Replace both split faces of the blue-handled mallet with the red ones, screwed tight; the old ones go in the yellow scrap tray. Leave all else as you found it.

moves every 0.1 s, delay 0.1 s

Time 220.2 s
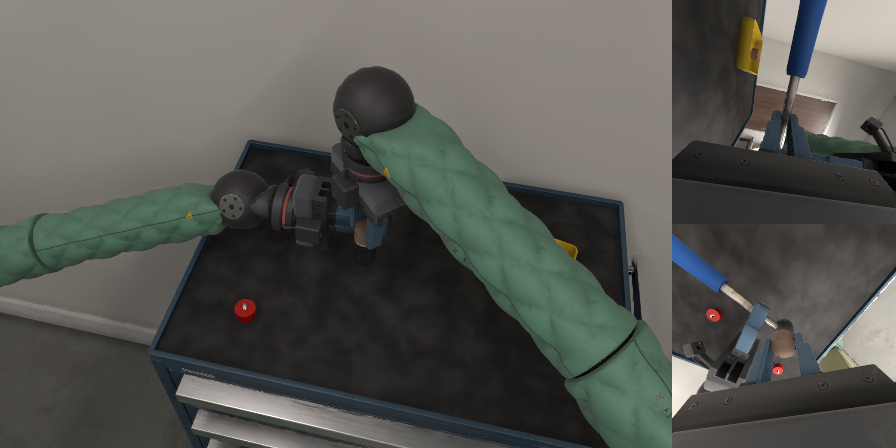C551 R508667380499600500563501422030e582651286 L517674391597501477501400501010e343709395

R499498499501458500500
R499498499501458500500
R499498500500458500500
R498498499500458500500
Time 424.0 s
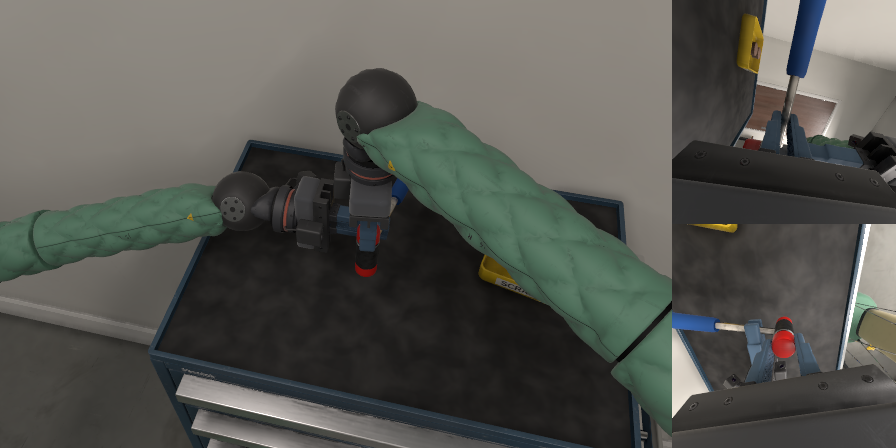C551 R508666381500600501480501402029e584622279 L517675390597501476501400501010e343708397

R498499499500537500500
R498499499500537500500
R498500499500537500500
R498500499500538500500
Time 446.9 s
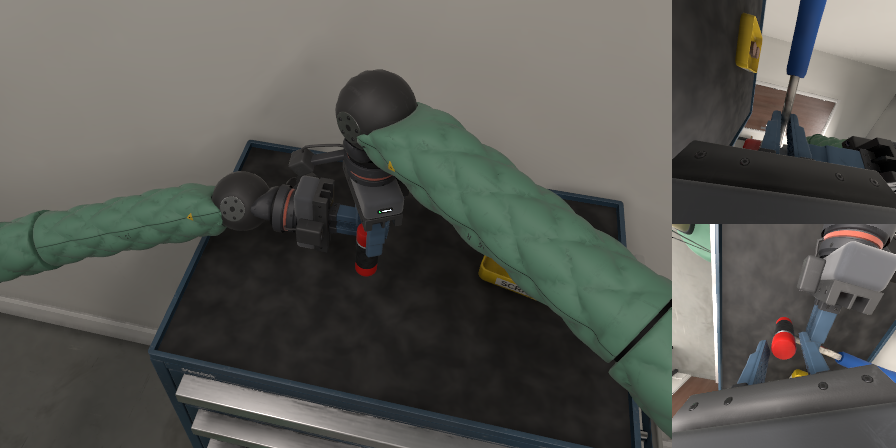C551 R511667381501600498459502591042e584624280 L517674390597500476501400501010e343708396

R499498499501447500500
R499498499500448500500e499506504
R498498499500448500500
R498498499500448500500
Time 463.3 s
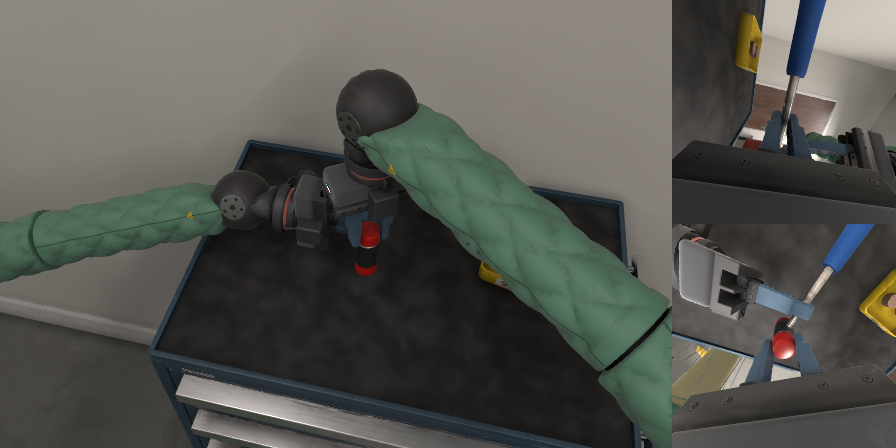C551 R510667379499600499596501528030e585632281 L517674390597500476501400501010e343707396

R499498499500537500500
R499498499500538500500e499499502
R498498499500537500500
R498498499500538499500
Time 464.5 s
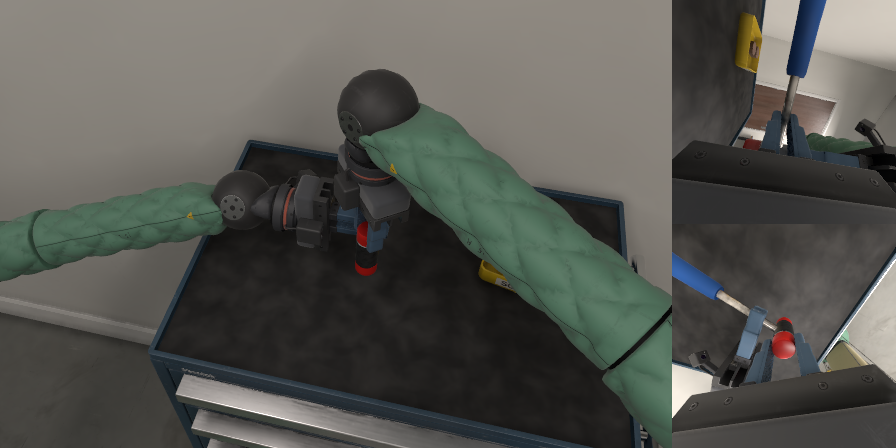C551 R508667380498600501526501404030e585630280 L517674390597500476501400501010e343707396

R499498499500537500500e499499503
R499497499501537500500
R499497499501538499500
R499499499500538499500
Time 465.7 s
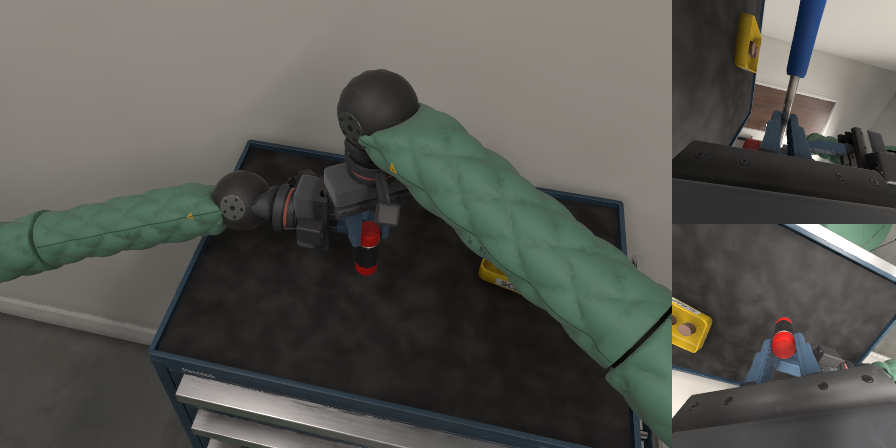C551 R510667382500600501403500476030e585626280 L517673390597500476500400501010e343707396

R499498498500538499500
R499497499500537499500
R499498499500537499500e498497504
R498498499500537499500
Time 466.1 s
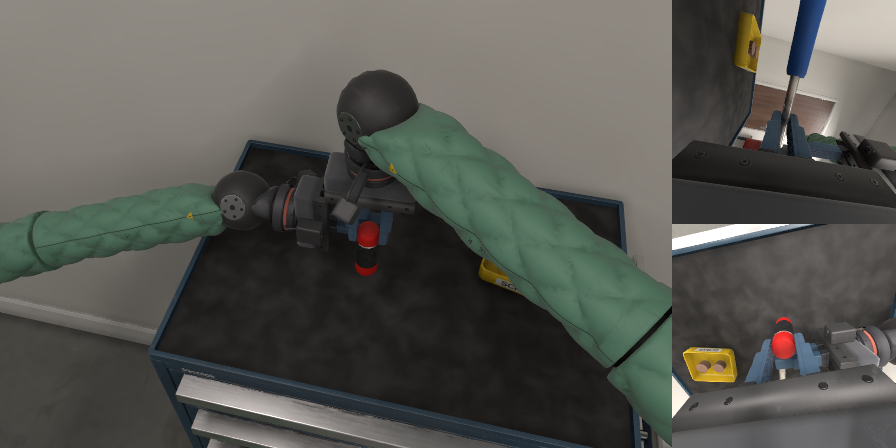C551 R510667381500600500404500529030e585626279 L517674390597500476500400501010e343707396

R498497499500538499500
R498496499500537499500
R499498499500530499500
R499498499500522499500
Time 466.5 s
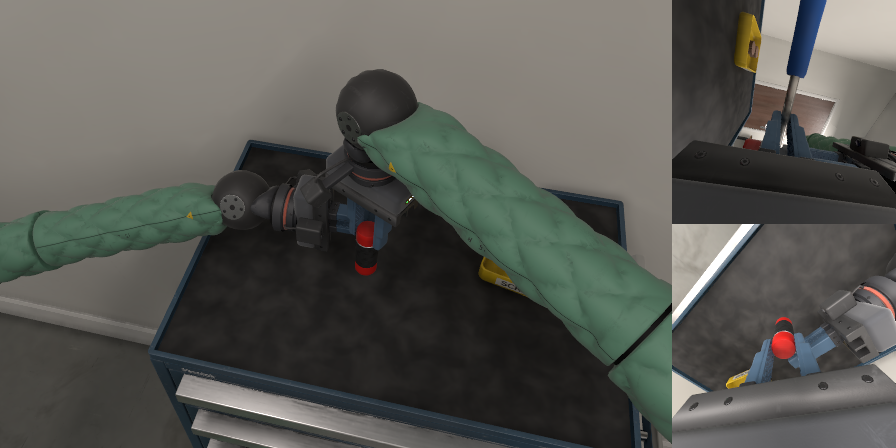C551 R511667381501600499431501573030e585625279 L517673390597500476500400502010e343708396

R499498499500512499500
hold
hold
R498497499500507499500
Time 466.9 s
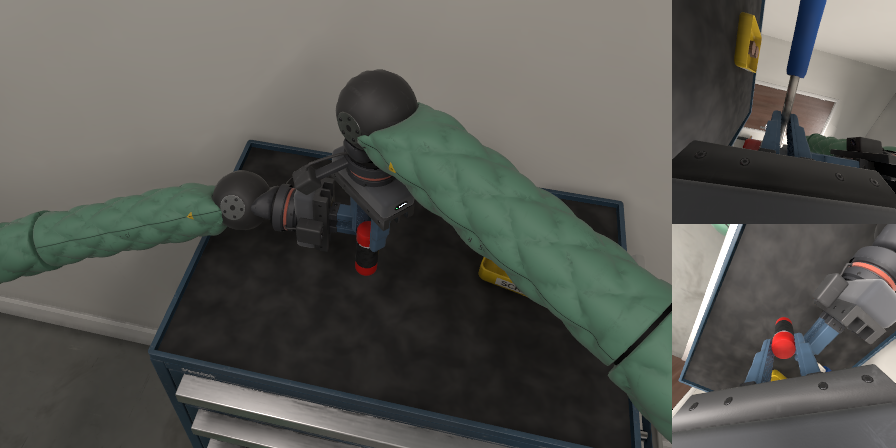C551 R511667381501600499443501582030e585625280 L517674390597500476500400502010e343708396

R498497499500514499500e499498504
R498497499500517499500
R498497499500516499500
R498498499500510500500
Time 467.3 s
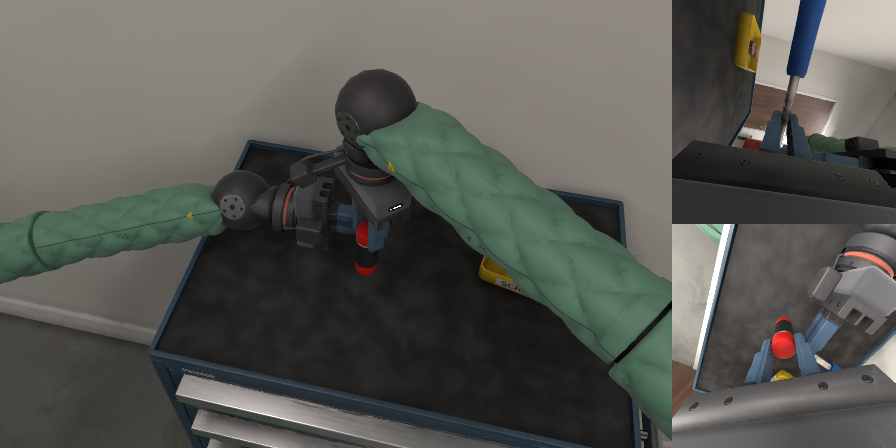C551 R511667381501600499459502591030e584624280 L517673390597500476500400502010e343708395

hold
R499497499
hold
R498497498501502499500
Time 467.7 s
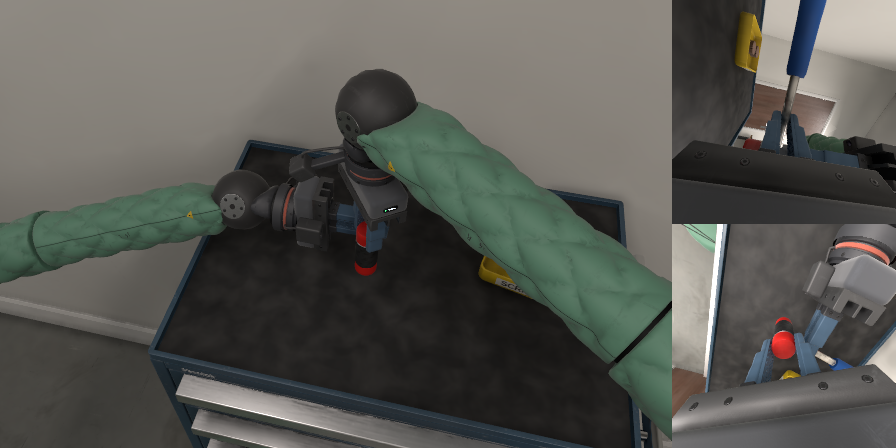C551 R511667381501600499464501593030e585624280 L517674390597500476500400502010e343707396

R498497499500507499500
R499498499500513499500
R499498499500517500500
R499497498500517500500
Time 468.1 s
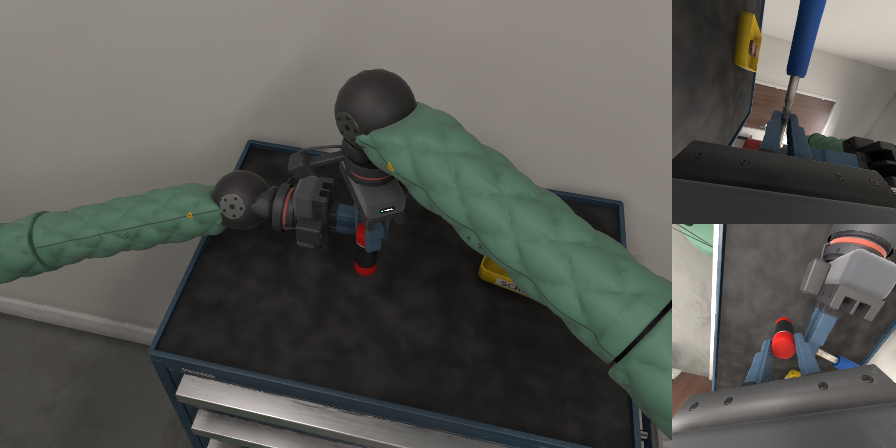C551 R511667380501600499476501597030e585624279 L517674390597500475500400502010e343708395

R498497498500511499500
R498497499
hold
hold
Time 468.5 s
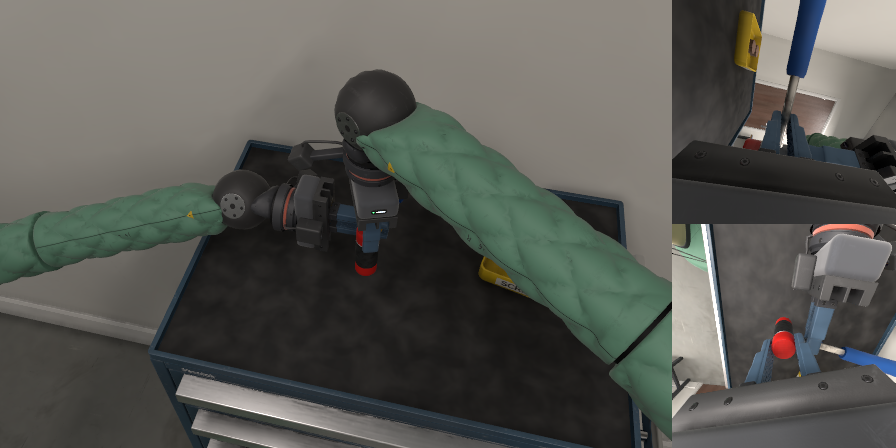C551 R511667380501600498488502599030e584624280 L517674390597500475500400502010e343708395

R499497499501505500500
R499497499500510500500
R499497499500512500500e499498503
R499498499500511499500
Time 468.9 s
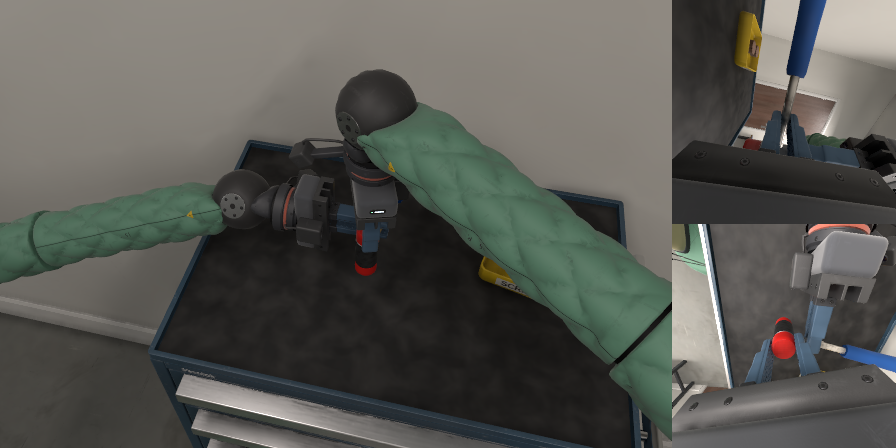C551 R511667380500600498496502600030e585623279 L517673390597500475501400502010e343708395

R499497499500507499500
hold
R499497499
hold
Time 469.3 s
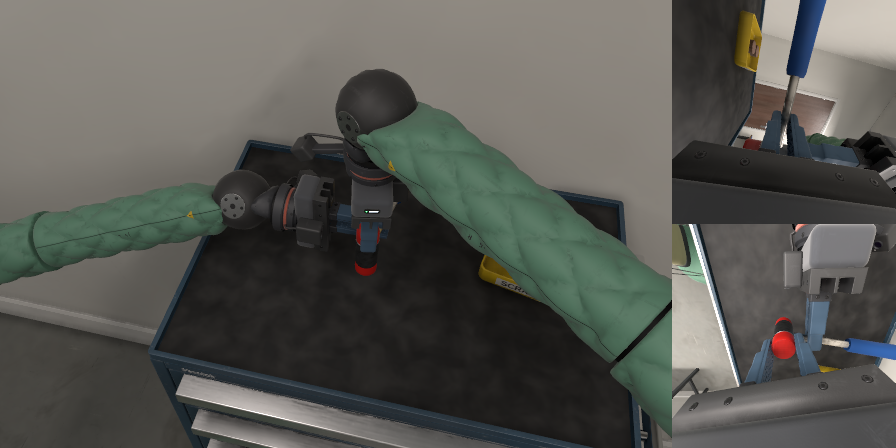C551 R511667380500600498503502600030e584623279 L517674390597500475500400502010e343708395

R499498499501502499500
R499497498500506499500
R499497498500510499500
R499497499500512500500
R499498499500511500500
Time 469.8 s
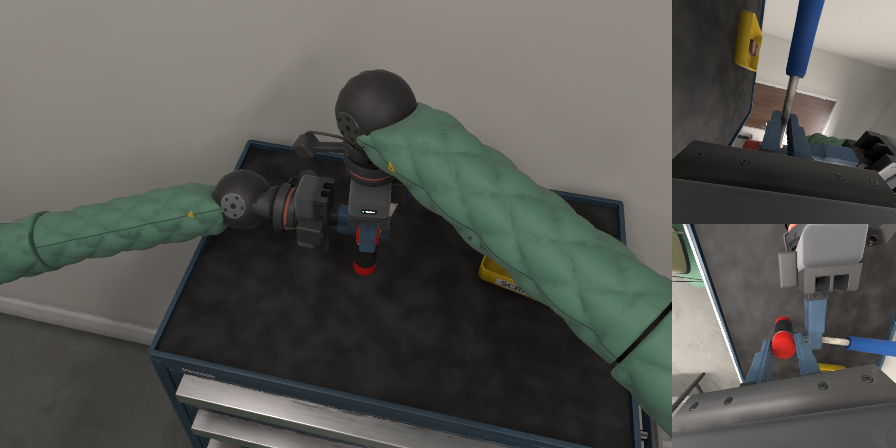C551 R511667380500600499512501599030e585623279 L517674390597500475501400502010e343707395

R499498499500508499500
hold
hold
hold
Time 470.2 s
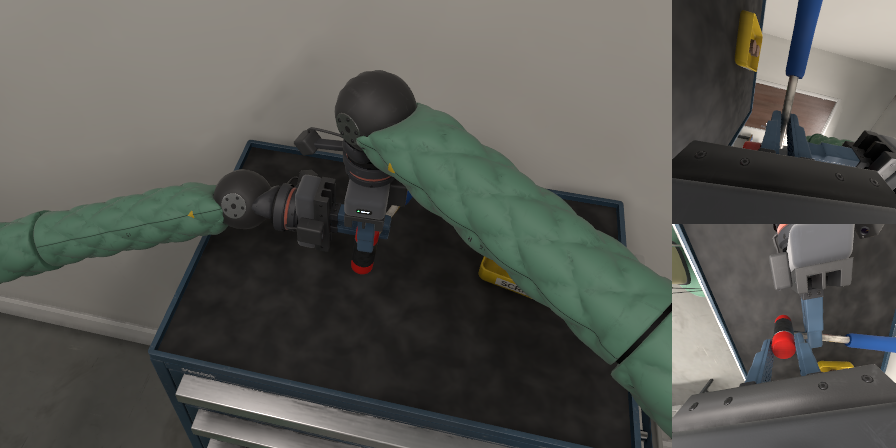C551 R511667380500600500518500598030e585623279 L517674390597500475501400502010e343707396

R500498498499506499500
R500498498499511500500
R499498498499513500500
R499498498499512499500
R499498498499508499500
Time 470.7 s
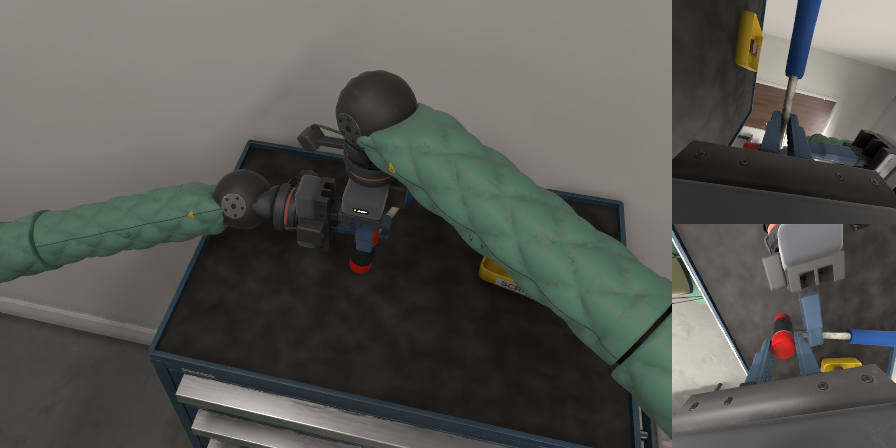C551 R511667380500600500530500596030e585623279 L518674390597501475501400502010e343707396

hold
hold
R500498498498506500500
R500498498498510500500
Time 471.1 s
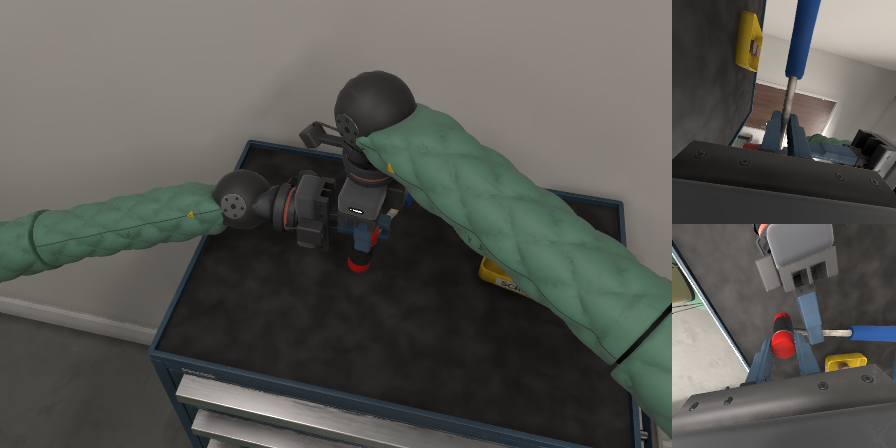C551 R511667380500600500534500594029e585623279 L517674390597501475501400502010e343707396

R499498498499512499500
R499498498499512499500
R499497498499509499500
hold
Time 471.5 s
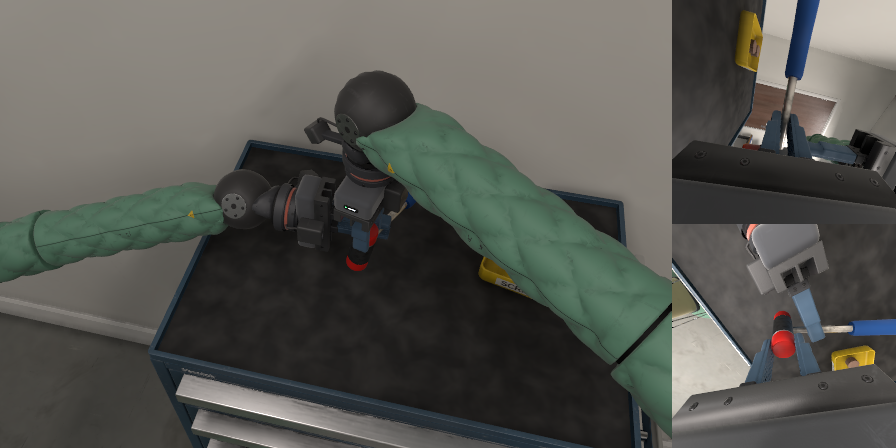C551 R511667380500600500547501588029e585623279 L518674390597501475501400502010e343707396

hold
hold
R499498499500500500500
hold
hold
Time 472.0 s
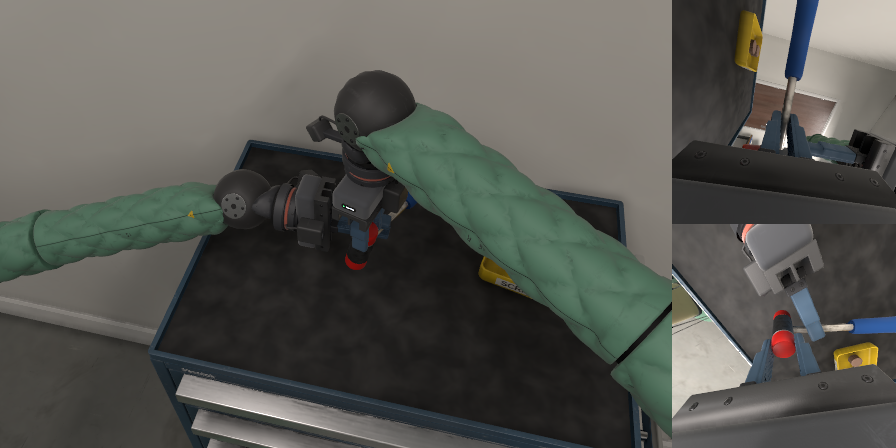C551 R511667380499600500547500588029e585623279 L518674390597501476501400502010e343706396

hold
R499498498499501499525
hold
hold
hold
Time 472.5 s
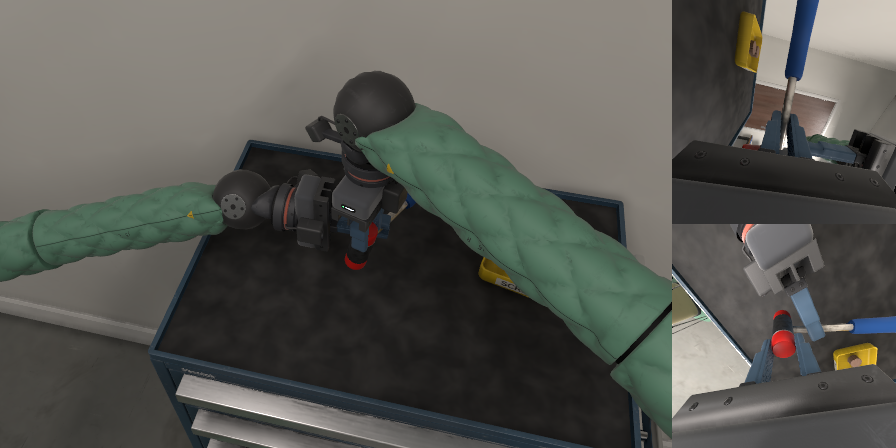C551 R511667379500600500548500588050e585623279 L517674390597500476501400501010e342707396

R498498499500500500500
hold
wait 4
R499494499499501500500e498506505 Le506508500
R500488499
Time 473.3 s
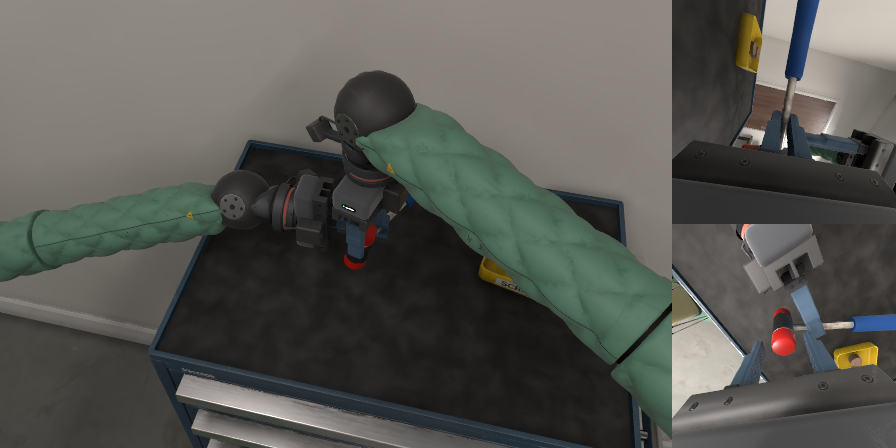C551 R511667379500600500548500588054e585623279 L517674390597500476501400501010e343707396

R501482499499501500500
R500476499
R501474499
R505472500499500499505
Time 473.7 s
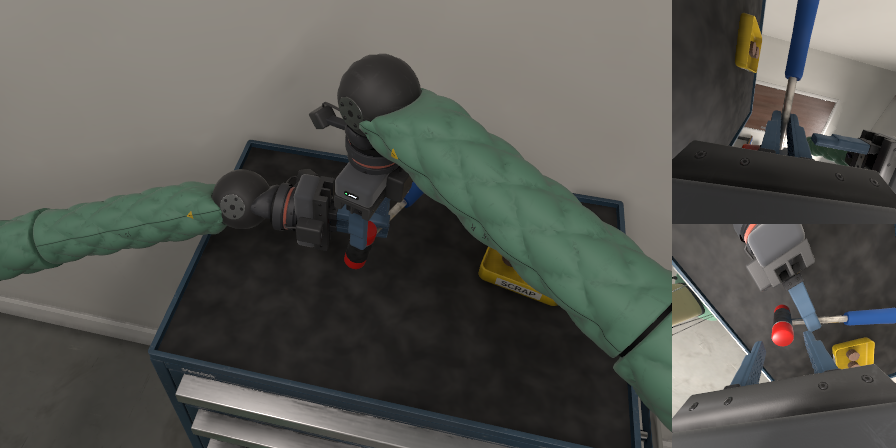C551 R511660379500600498549502587054e584621279 L517674390597500476501400501010e343707397

R515475503
R526480505500500500509
R536486506
R541490506500500500507e503500491
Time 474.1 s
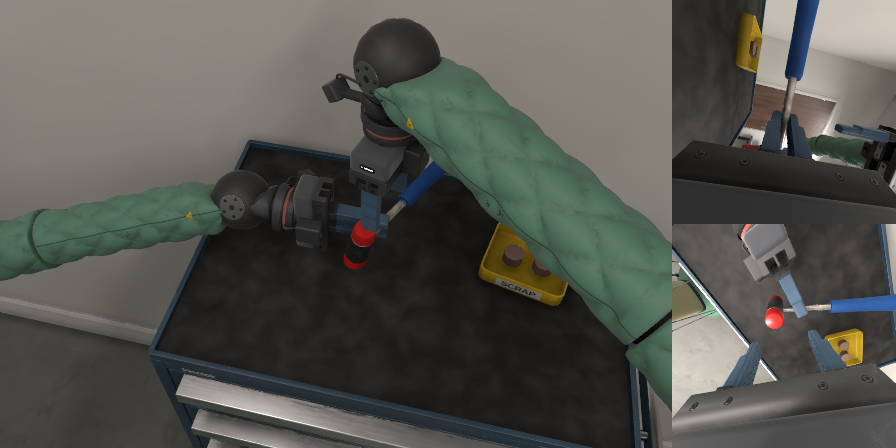C551 R519651381500600498549502587067e585619276 L517674390597500476501400501010e343707397

R541493506
R541492508500500499507
R542493509
R544493510500500499508
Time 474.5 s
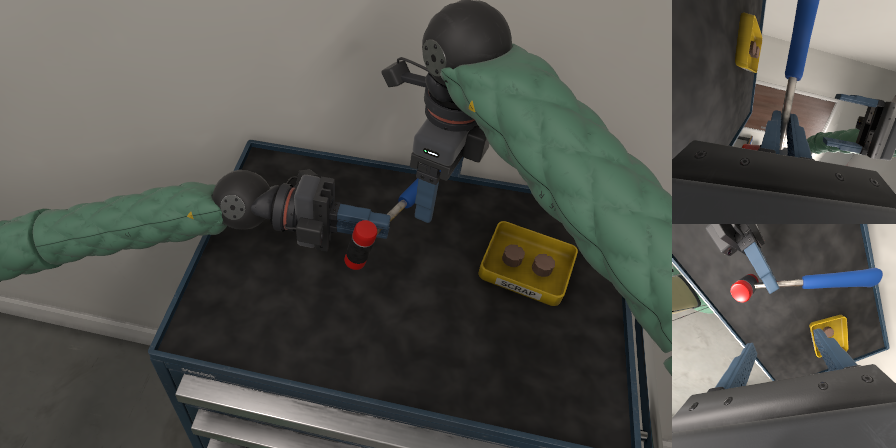C551 R537648384500600497549502587081e586619272 L517674390597500476501400501010e342707397

R544493509
R542492508501500500507
R537492506
R534493505500500499507
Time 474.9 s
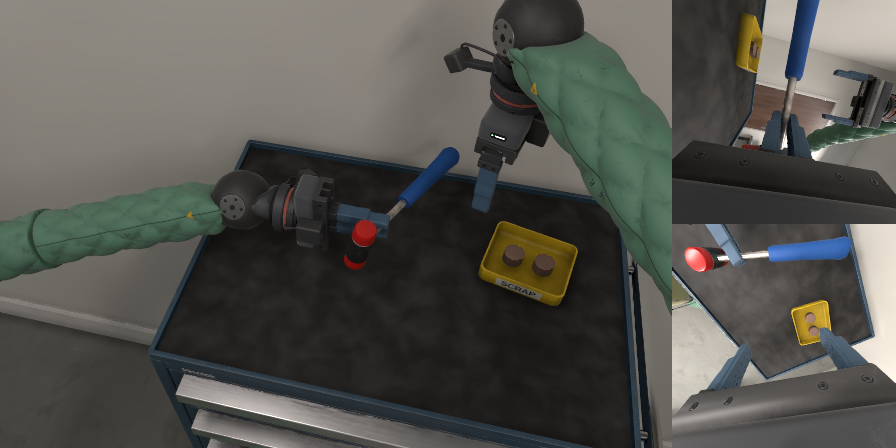C551 R555646388499600498549502587096e587620269 L517674390597500476501400501010e342707397

R527494504500500499500e498498506
R521495504500500499507
R516495503
R511497502
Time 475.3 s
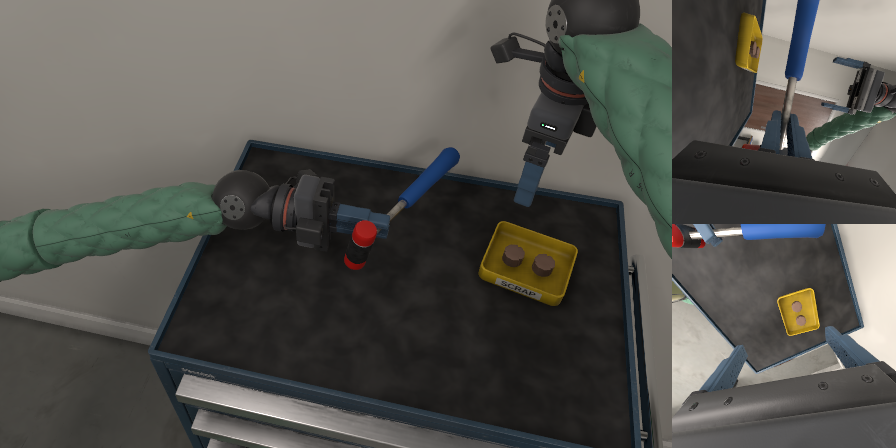C551 R567644389500600497549502587110e587619269 L517674390597500476501400501010e342707397

R505498501
hold
R498498499
hold
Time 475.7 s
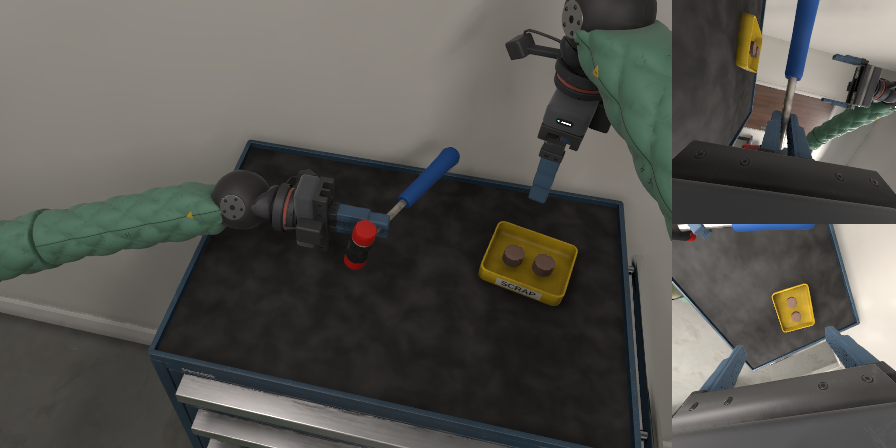C551 R569644390500600497549502587110e587619269 L517674390597500476501400501010e342707397

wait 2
L499498498501501499500
L499498497501503500500
L500499496502505500500
L500498495503506500500
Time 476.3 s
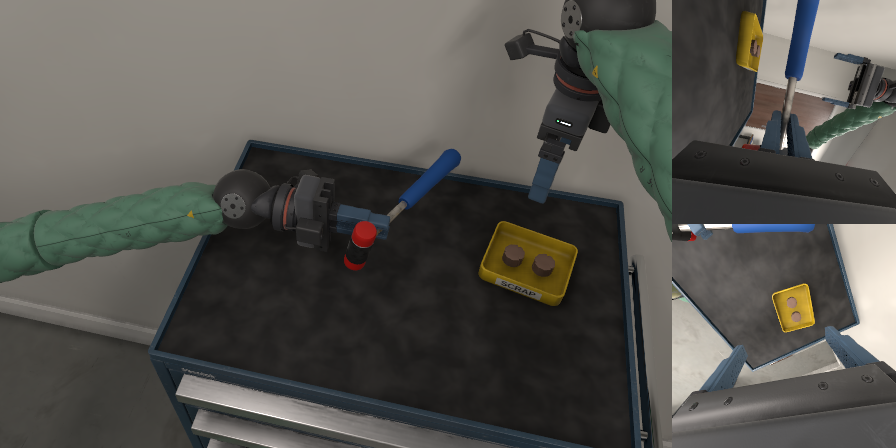C551 R569644390500600497549502587110e587619269 L517674390596501473502400501010e344709396

L500500494503507501500
L499501494503508502500
L499501493504510502500
L500502492505512503500
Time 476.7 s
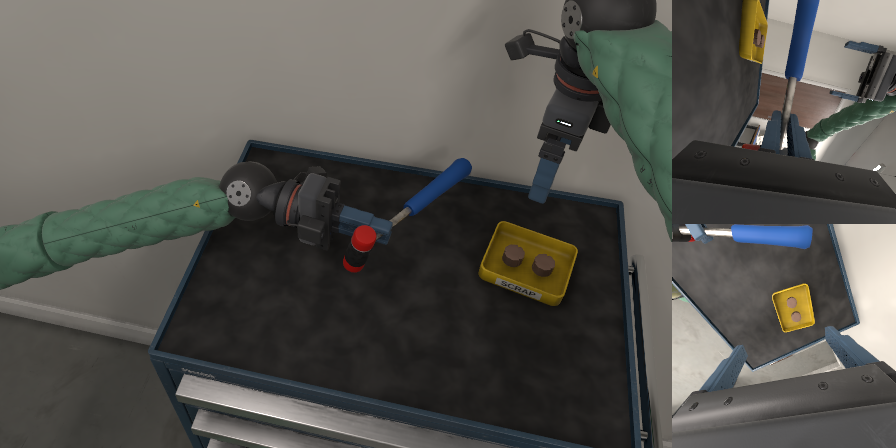C551 R569644390500600497549502587110e587619269 L518675388592505462505400497010e348710395

L501502492506512504500
L500502492506512504500
L499503491507511503500
L499503492507511503500
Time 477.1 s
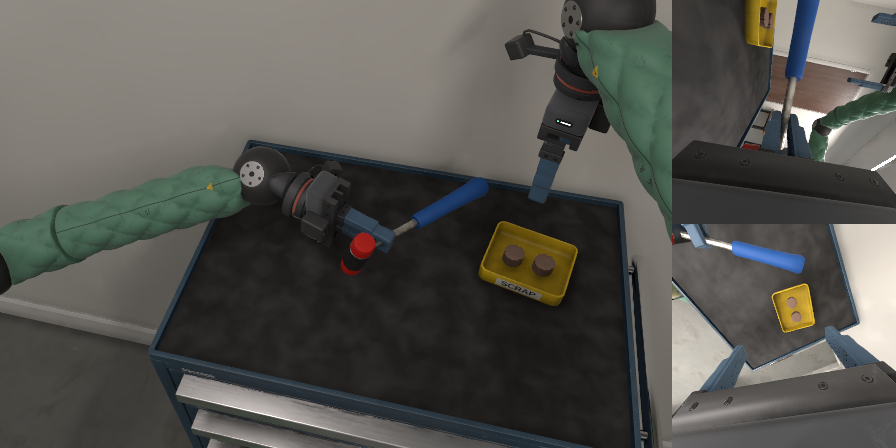C551 R569644390500600497549502587110e587619269 L518678385584515447510401489010e353707397

L498503492507511503500
L498504493507511503500
L499505492508511503500
L500505492509511503500
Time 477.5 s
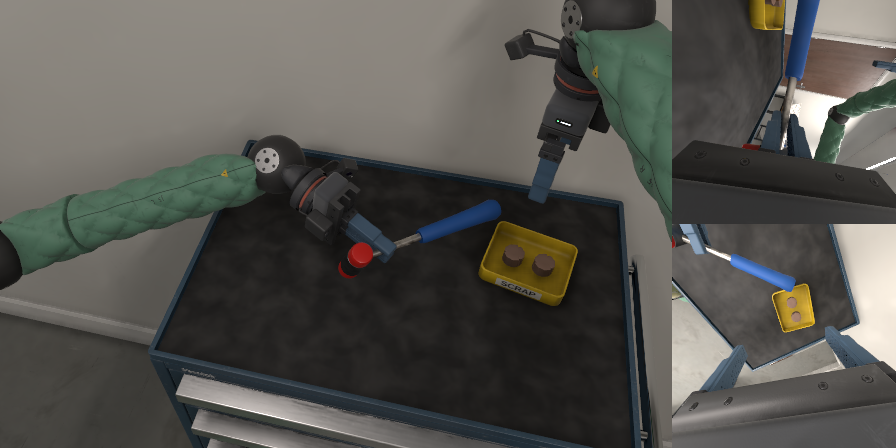C551 R569644390500600497549502587110e587619269 L518680382573525436513403478010e359702399

L499506492509510503500
L498506492509510503500
L497507492509510502500
L497506493509511502500
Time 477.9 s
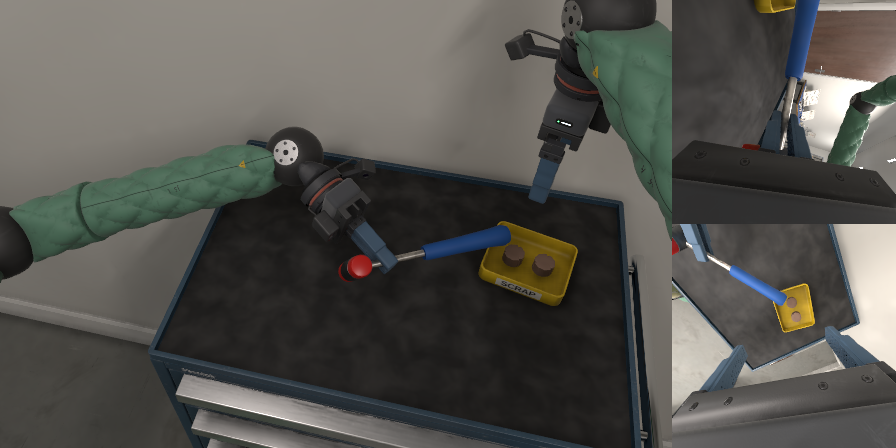C551 R569644390500600497549502587110e587619269 L518684379561537430514408464010e364696401

L496508493509510502500
L496506493510510501500
L497507493510509500500
L497507493511509500500
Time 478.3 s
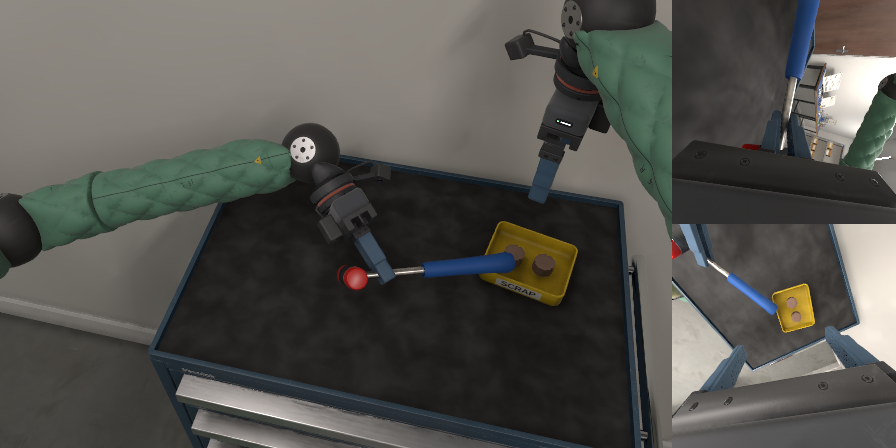C551 R569644390500600497549502587110e587619269 L517688376548548427511414450010e368691403

L497506493511509500500
L496505493511509499500
L496506493511509499500
L496505493511508498500
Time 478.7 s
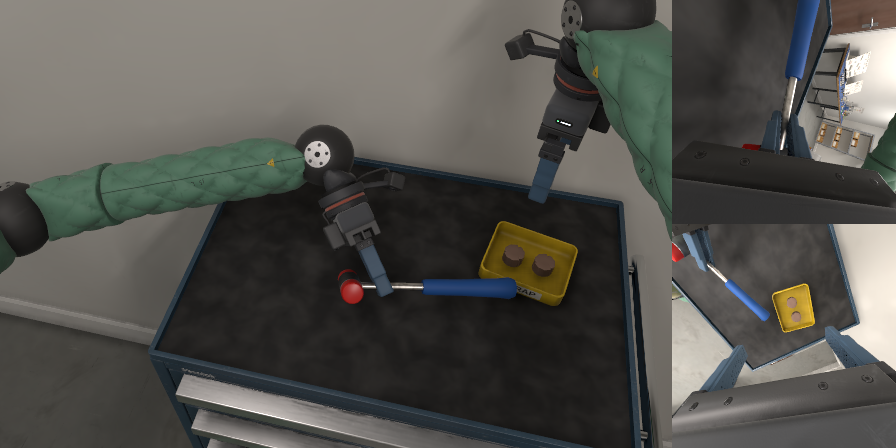C551 R569644390500600497549502587110e587619269 L517692373539560430504423436010e372686404

L497506493511508498500
L497504494511508498500
L497505494512508497500
L497505494512507496500
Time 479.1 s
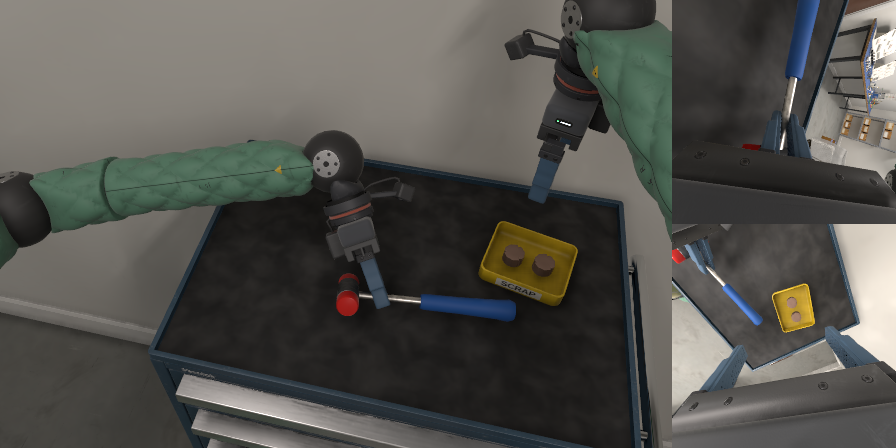C551 R569644390500600497549502587110e587619269 L516695370531570436495434425010e374681405

L496504494512506496500
L496503495512505496500
L497502496512504495500
L497502496513504494500
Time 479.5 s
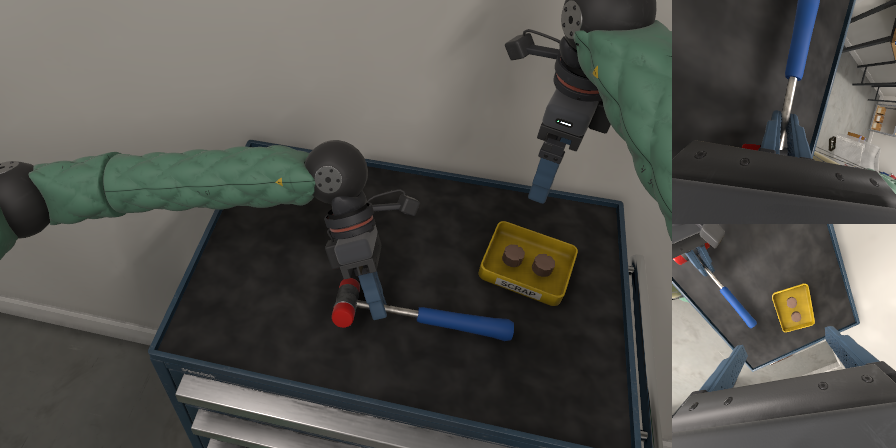C551 R569644390500600497549502587110e587619269 L515698368529580447486449415010e374678406

L497501496513503494500
L497500496513501494500
L497500497511500495500
L497500498510500496500
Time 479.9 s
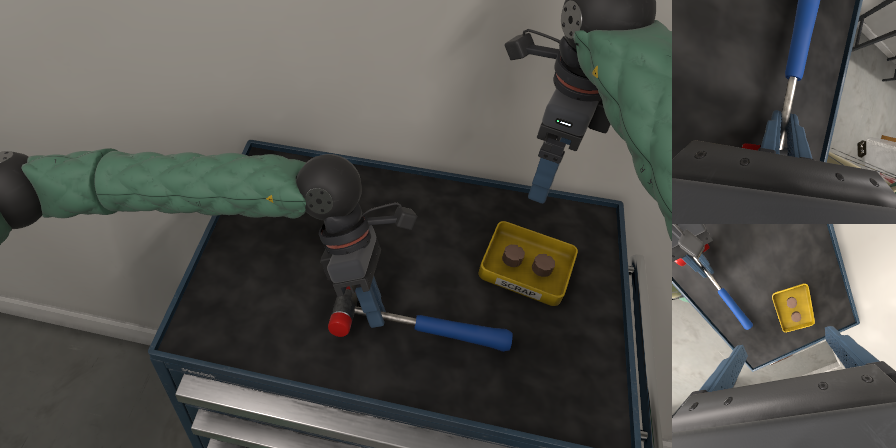C551 R569644390500600497549502587110e587619269 L514700367534586462481467408010e372674408

L497499499508501496500
L498498498507501496500
L498498499505500497500
L498497498503500498500
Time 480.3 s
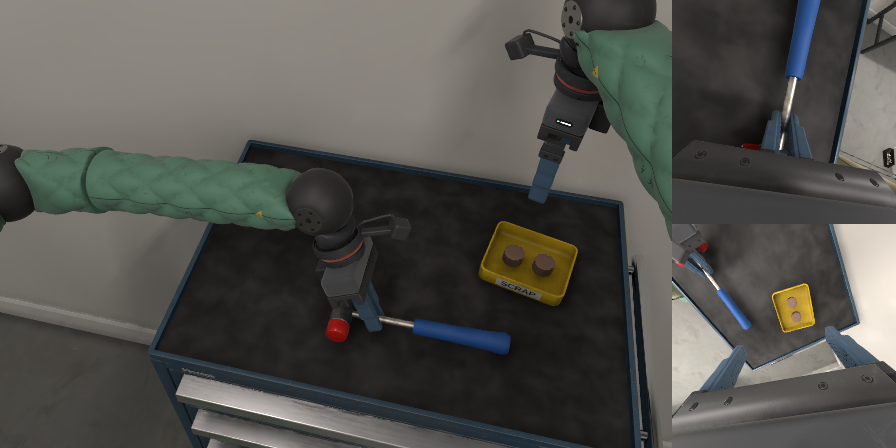C551 R569644390500600497549502587110e587619269 L514701366537588472479478405010e371672409

L498498499501500498500
L499497499
hold
hold
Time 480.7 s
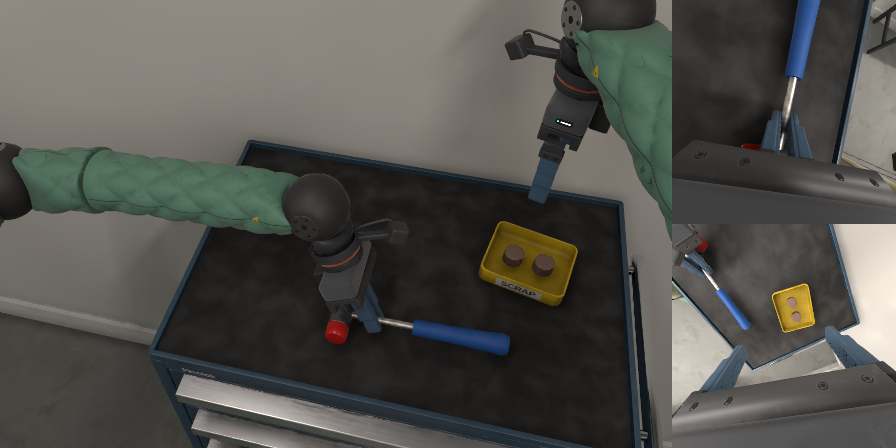C551 R569644390500600497549502587110e587619269 L514701366538589473479480404010e371672409

hold
hold
L499498500
hold
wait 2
